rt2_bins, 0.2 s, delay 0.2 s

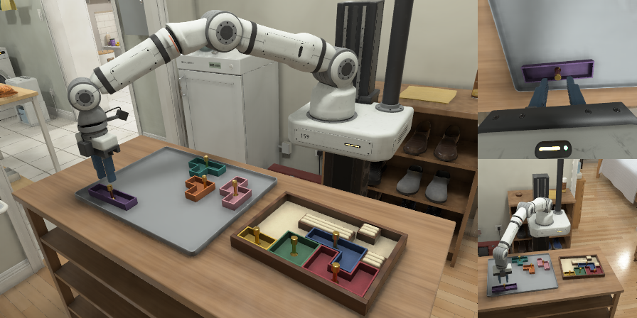R 691 -371 941, 0 0 -100, -3 100 0, 32. Base. Camera 1131 409 1378, -71 -54 -45, -58 81 -6

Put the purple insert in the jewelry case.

0 127 128 121 128 128 128 180 128 128 128
